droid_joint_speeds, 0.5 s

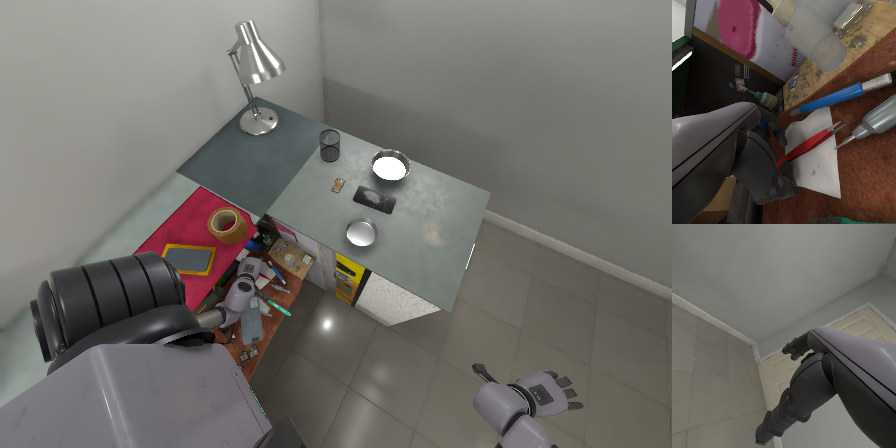R joints 0 15 100 150 50 -154, 534 -364 217, 26 -48 -84, 89 -21 40, 96, tips 15 -12 123, 26 105 124, 5 106 125, -16 106 122, -40 102 103. L joints -40 14 74 -65 -36 99, 108 460 6, -16 31 -94, -77 -63 -8, 12, tips 16 -28 109, 23 -65 110, 5 -43 75, -11 -40 66, -27 -38 60. Torso joints 575. Base. Camera 199 48 967, 28 34 -90, 78 -63 0

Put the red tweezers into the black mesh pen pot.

[0.00, 0.00, 0.00, 0.00, 0.00, 0.00, 0.00, 0.000, 0.000, 0.000, 0.000, 0.000, 0.000, 0.000, 0.000, 0.000, 0.000, 0.000, 0.000, 0.000, 0.000, 0.000, 0.02, 0.00, -0.04, -0.03, 0.01, 0.03, 0.88, 0.000, 0.000, 0.000, 0.000, 0.000, 0.000, 0.000, 0.000, 0.000, 0.000, 0.000, 0.000, 0.000, 0.000, 0.000, 0.000, 0.000, 0.000, 0.000]
